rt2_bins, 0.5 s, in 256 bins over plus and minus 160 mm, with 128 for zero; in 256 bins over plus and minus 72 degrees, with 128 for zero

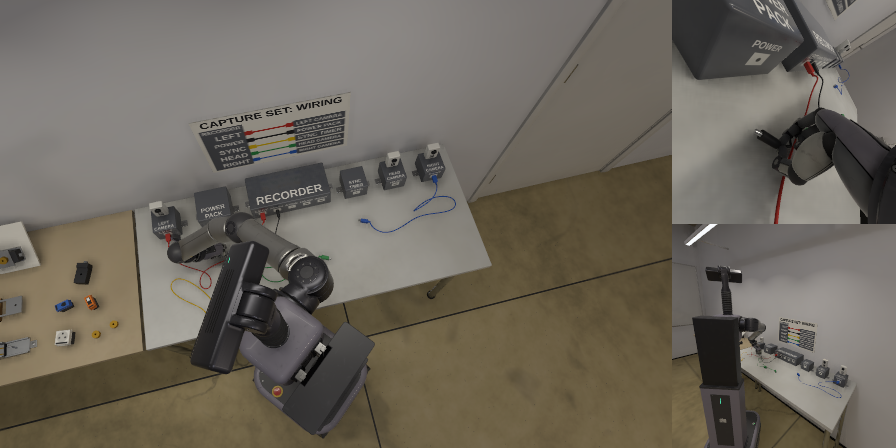R 484 -117 12, -2 1 -100, -42 -91 0, 0, tips 11 33 90, 16 44 92, 6 38 53, -8 36 47. Base. Camera -131 36 1514, 21 -31 -93, -81 -59 1

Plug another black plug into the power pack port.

0 128 128 121 128 128 128 255 128 124 130 127 131 131 128 128 127 128 128 127 128 128 128
